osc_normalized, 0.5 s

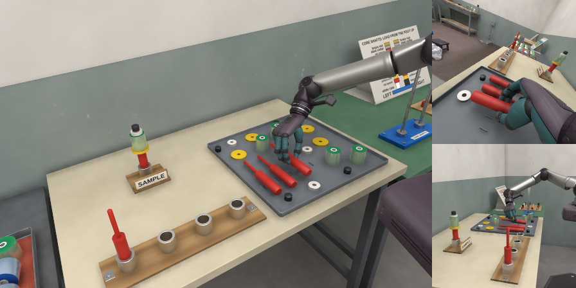R 442 238 48, -35 5 -94, -32 93 17, 22, tips 15 27 124, 24 64 125, 7 64 125, -10 40 61, -21 40 55. Base. Camera -308 597 628, 83 -14 -53, -21 -97 -7

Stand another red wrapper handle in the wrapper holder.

[0.001, 0.000, 0.003, 0.000, 0.000, 0.000, 0.85, 0.000, 0.000, 0.000, 0.000, 0.000, 0.000, 0.000, 0.000, 0.000, 0.002, 0.010, -0.025, -0.007, 0.005, -0.014, 0.000, 0.000, 0.000]
